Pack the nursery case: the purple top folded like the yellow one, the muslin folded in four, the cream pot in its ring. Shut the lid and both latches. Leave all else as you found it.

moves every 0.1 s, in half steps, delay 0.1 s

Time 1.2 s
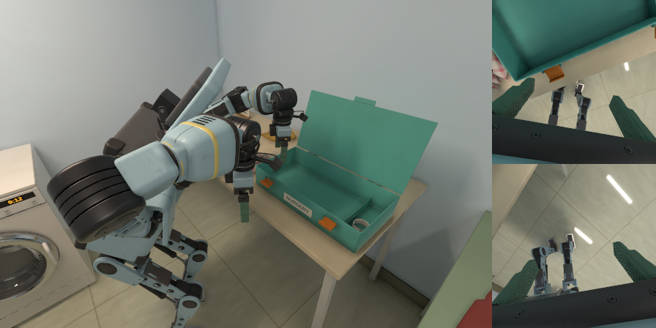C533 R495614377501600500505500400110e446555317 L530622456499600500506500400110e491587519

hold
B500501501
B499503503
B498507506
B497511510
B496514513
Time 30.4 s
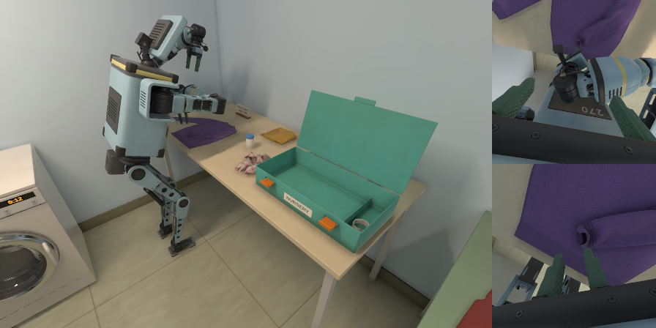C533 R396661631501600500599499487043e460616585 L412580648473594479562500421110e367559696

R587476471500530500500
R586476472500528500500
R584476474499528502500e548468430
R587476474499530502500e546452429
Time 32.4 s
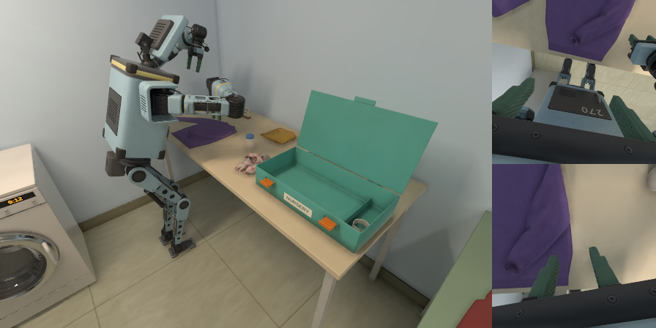C533 R452646606500600500574500433044e486602536 L416580640473594479562500421110e371559686

B494468500
B494469499
B494471499
B495476500
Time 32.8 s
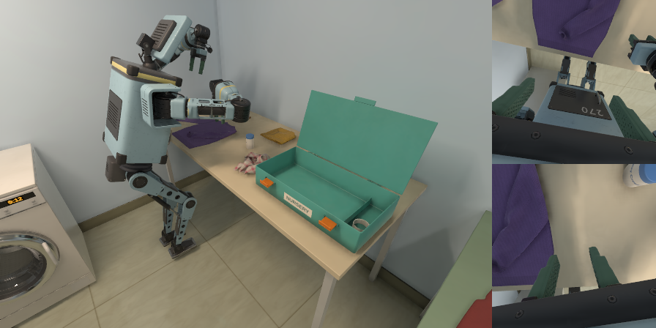C533 R459646592500600500574500432044e492602523 L424580625473594479561500421110e378559674

B496482500
B497489500
hold
hold
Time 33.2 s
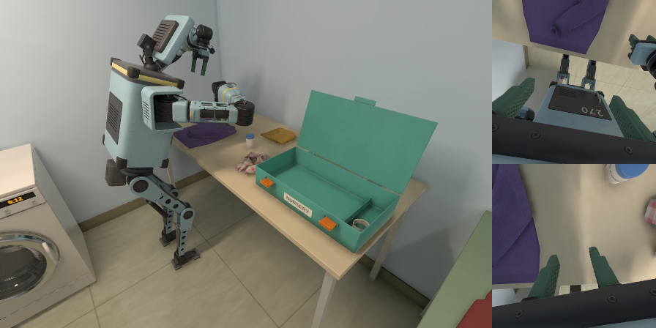C533 R461646586500600500574500432044e494602518 L426580620473594479561500421110e380559668

hold
hold
hold
hold
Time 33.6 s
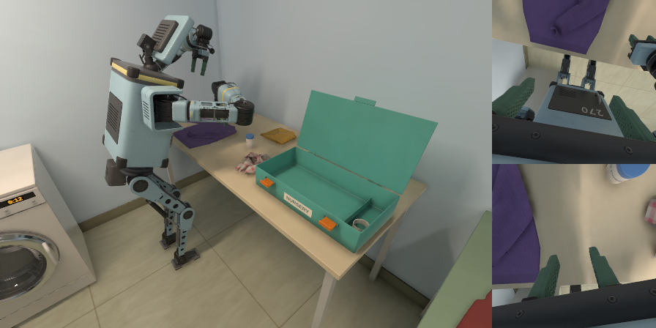C533 R461646587500600500574500432044e494602518 L426580621473594479561500421110e380559669

hold
hold
hold
L501500496497498500500
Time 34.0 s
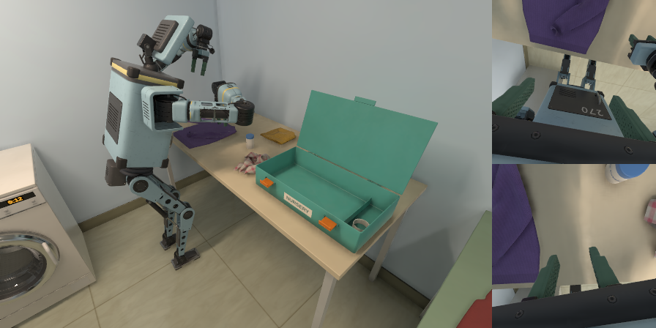C533 R461646587500600500574500432044e494602518 L426580621473594479561500421110e380559669

L501502493494496501500
L502504488492494501500
L503504484487492500500
L504502480484490500500
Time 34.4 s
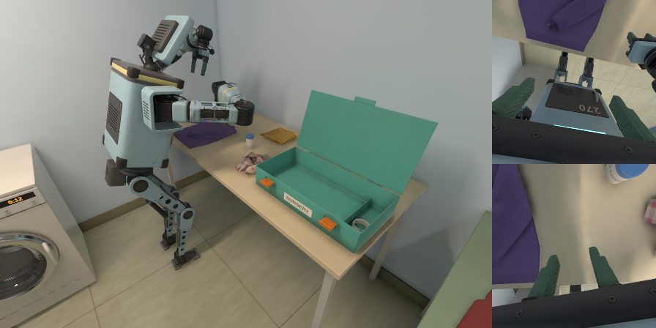C533 R461646587500600500574500432044e494602518 L426581619473593473564497423110e380560670

L505502475482486500500
L504500470477482502500
L504498467473480504500
L505494465469478506500
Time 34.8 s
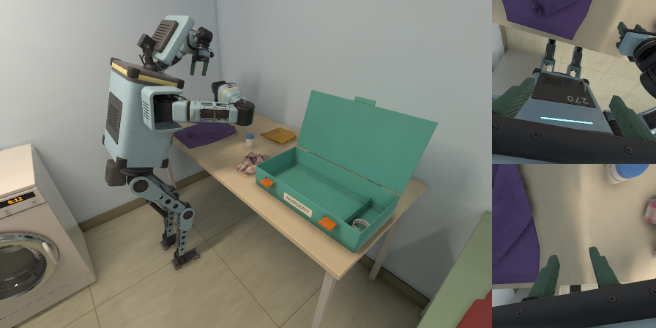C533 R461646587500600500574500432044e494602518 L427581612477586454574485435110e379565672

L507488464467476509500
L508482462464474512500e494538516
L508476462462470515500e493546518
L508470468458468519500e486544520
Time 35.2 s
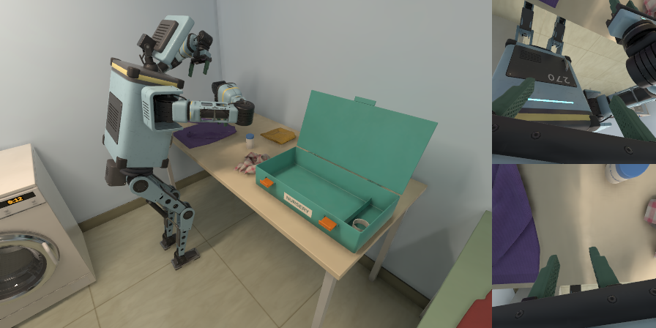C533 R461646587500600500574500432044e494602518 L429578604481571432585478453110e377573676

L510462472454468524500e485542518
L514456477450466529500e485548518
L516446484449466533500e480548517
L518442497445466538500e477550518
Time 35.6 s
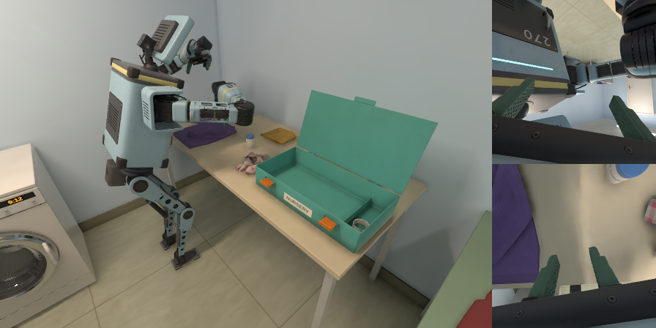C533 R461646587500600500574500432044e494602518 L431569599491540409598485484110e374582680

L524440509443468544500e476552516
L529440524441470549500e476554514
L532438537439470551500e469552513
L535444552436472556500e463556513
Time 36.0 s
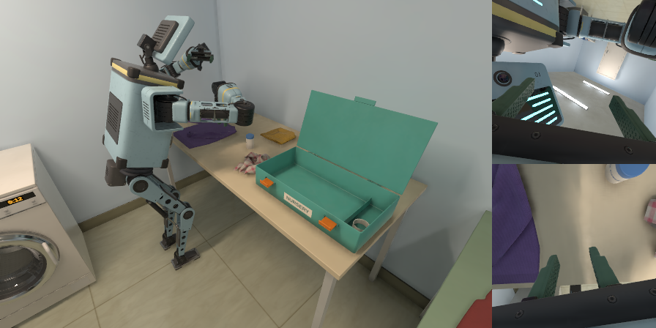C533 R461646587500600500574500432044e494602518 L437555602509497400598519508110e368593683

L537452568432476560500e463556511
L542464581430480562500e462554508
L544476594429482563500e458552507
L545494602425484565500e456552505
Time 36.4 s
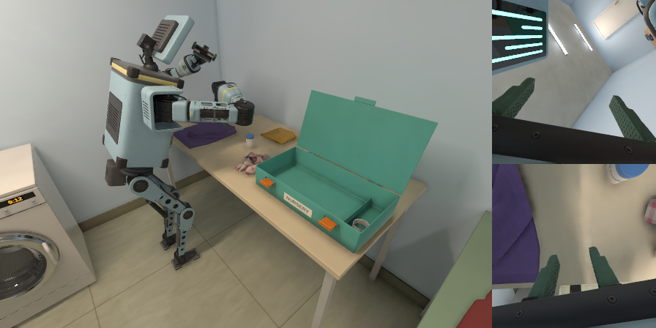C533 R461646587500600500574500432044e494602518 L446546617536460416576565502110e359604685

L543510611422486565500e453550503
L541530617421488567500e452548499
L536548616421490564500
L530570614418490562500
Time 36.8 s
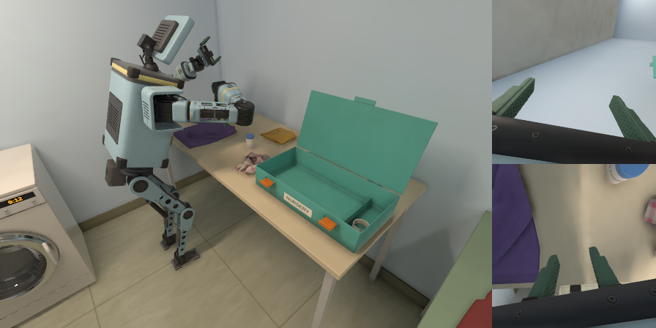C533 R461646587500600500574500432044e494602518 L455550642569447450537584462110e349614685

L523588607418490562500
L513604600418490562500
L501618589417488559500
L490630578417486559500e448528491
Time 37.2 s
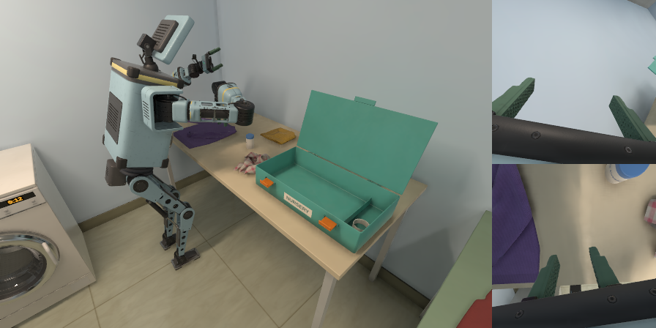C533 R461646587500600500574500432044e494602518 L459571665593466486507555417110e337622684

L478638565419484557500e447518492
L465640551423480555500e448514491
L451640540427478554500e451512490
L439636533432476553500e452508492
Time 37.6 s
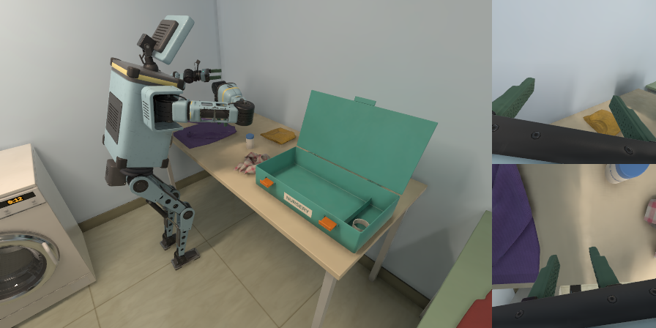C533 R461646587500600500574500432044e494602518 L453601678599507508508499400110e325625682

L430630531441474552500e454506490
L422616531451472550500e458502488
L412604534458470548500e459500490
L405592536464470546500e462500489
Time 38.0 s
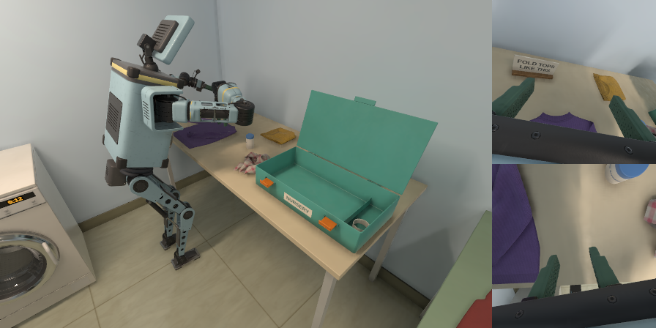C533 R461646587500600500574500432044e494602518 L434631686583553516539464415110e315626680

L401578537472470547500e464498491
L400564539477472543500e468494492
L399554533480476540500e469494490
L400546526481478539500e471494491
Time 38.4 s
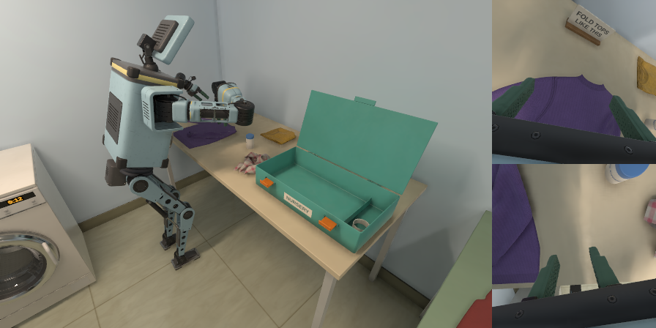C533 R461646587500600500574500432044e494602518 L414645693561578518564465432110e307625677

L404536519482480537500e475492492
L408528514483482536500e480494493
L414518509484484531500e481492495
L421516504486486530500e481492495
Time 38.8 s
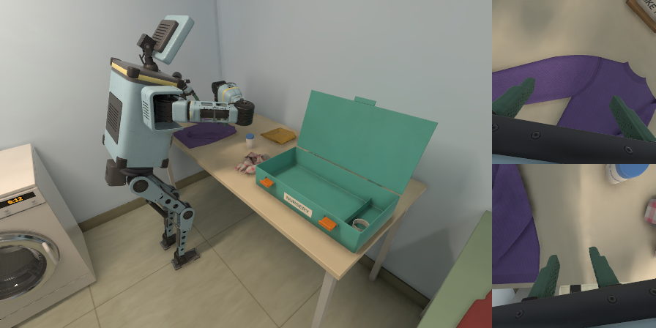C533 R461646587500600500574500432044e494602518 L393652696535593513581477447110e301623675

L427510504488488527500e483490496
L433504502490488525500e485492496
L440502500489490522500e490494497
L449498499492492519500e490492497
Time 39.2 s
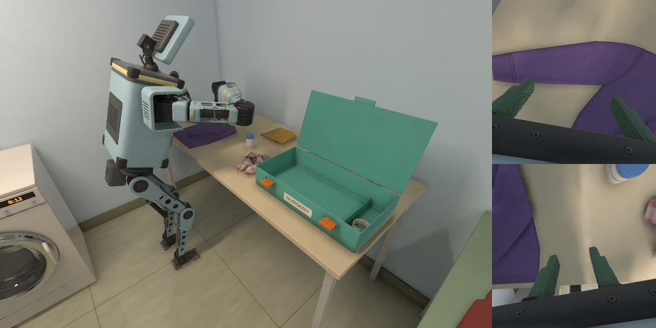C533 R461646587500600500574500432044e494602518 L377654697515599506589489457110e297621674

L456500497492494516500e491494498
L463498498494496513500e493494499
L471498497495496512500e494494501
L481496497496496507500e497494500
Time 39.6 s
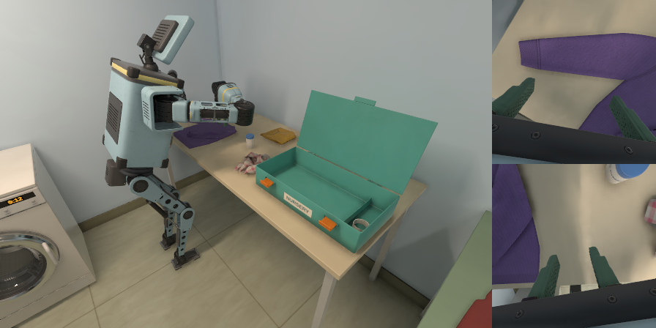C533 R461646587500600500574500432044e494602518 L367654696502600501592498461110e295620674

L487498500498498506500e498498499
L493500499
hold
hold
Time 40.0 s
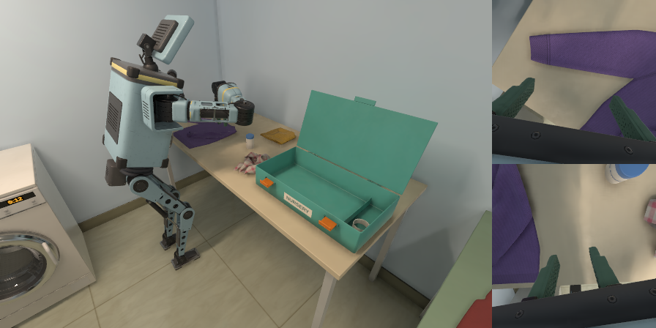C533 R461646587500600500574500432044e494602518 L365653696500600500593500462110e295620674

hold
L483520514500496500460e475478495
L465540526500494500460e459462490
L459546531500494500460e462476484
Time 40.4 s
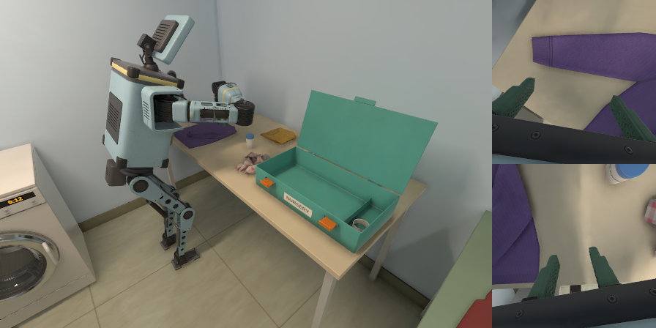C533 R461646587500600500574500432044e494602518 L361659699500600500594500465088e291616673

L460544532501494498460e474500481
L462546531500492500461e481520479
L462546531500492500500
L460544529500494500500
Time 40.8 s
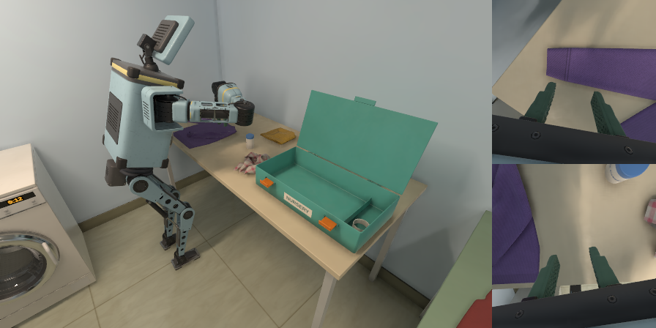C533 R461646587500600500574500432044e494602518 L353668705500600500595500469042e286618668

L461544528500494500500
L473544519502494501500
L485542511
L491542508500498500500
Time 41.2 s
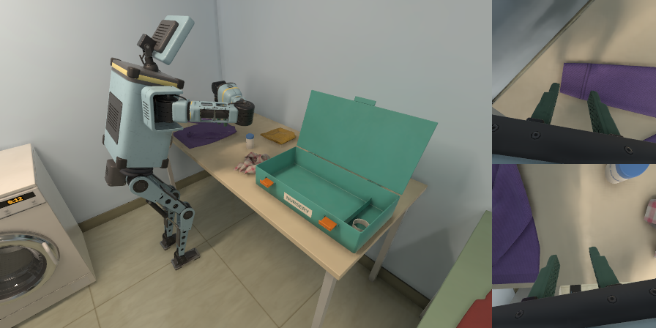C533 R461646587500600500574500432044e494602518 L347677710500600500596500473042e284622665

L492538506
L495524503
hold
hold
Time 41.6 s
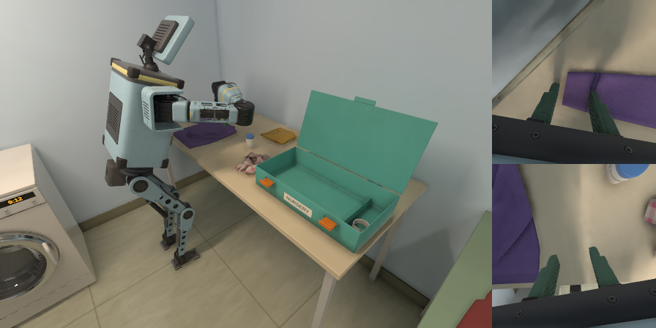C533 R461646587500600500574500432044e494602518 L346683711500600500596500473042e285624664

hold
L500502500
L500506500
L500508500
L500510500502498501500
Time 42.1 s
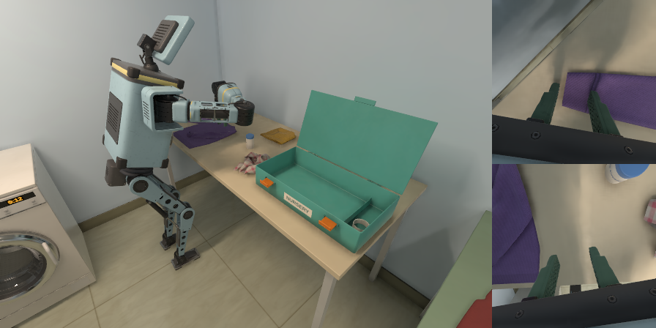C533 R461646587500600500574500432044e494602518 L346684711500600500596500474042e285624664

L500510500
L501508498
L500508500
L500510500
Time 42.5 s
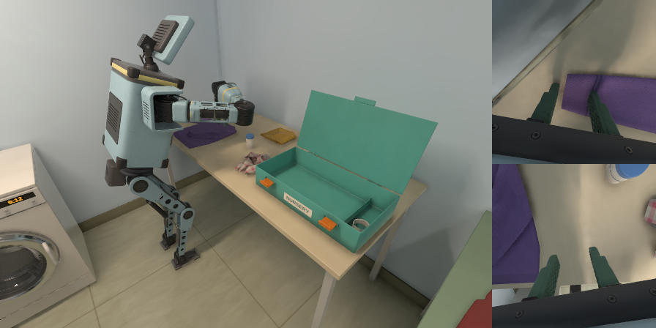C533 R461646587500600500574500432044e494602518 L346685711500600500597500474042e285625664

L500500500
hold
hold
hold
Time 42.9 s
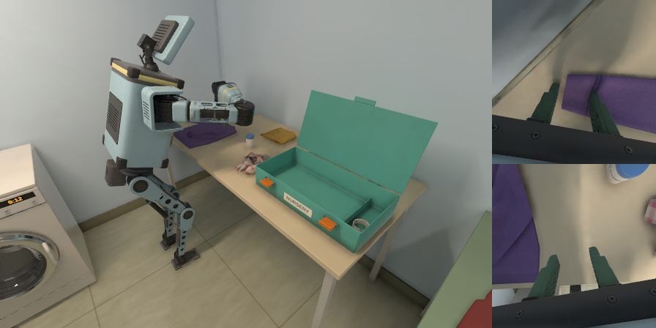C533 R461646587500600500574500432044e494602518 L346685711500600500597500474042e285625664

hold
hold
L500502500500500500460
L500500500500500500460
L498500499500500500466
